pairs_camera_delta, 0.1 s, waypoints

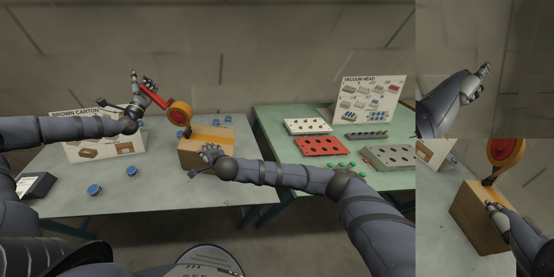R 11 123 631, -3 59 81, -24 -79 57, 29, tips 55 104 74, 27 142 98, 4 154 101, -18 143 99, -40 123 85. L -221 -253 558, 63 -76 -17, 39 50 -78, 0, tips 66 -95 79, 22 -48 74, 5 -41 69, -11 -38 67, -28 -41 70. Base. Head 9 47. Camera 1492, 0 -68 -73

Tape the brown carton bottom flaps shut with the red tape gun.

R: position x=+1 y=+10 z=+6 rotation rx=-3.8 ry=+0.5 rz=-0.8 grip=-14 thumb thumb_x=+2 thumb_y=+0 thumb_z=+0 index index_x=+0 index_y=-3 index_z=+3 middle middle_x=+3 middle_y=-14 middle_z=+13 ring ring_x=+0 ring_y=-3 ring_z=+3 little little_x=+0 little_y=+0 little_z=+0 | L: position x=-29 y=+2 z=+13 rotation rx=+0.4 ry=-1.0 rz=+0.8 thumb thumb_x=+0 thumb_y=+0 thumb_z=+1 index index_x=+0 index_y=+1 index_z=-3 middle middle_x=+0 middle_y=-1 middle_z=-4 ring ring_x=+0 ring_y=-1 ring_z=-4 little little_x=+0 little_y=-1 little_z=-2 | base forward=+0 left=+0 turn_left=+0.0 | head pan=-0.5 tilt=-0.1
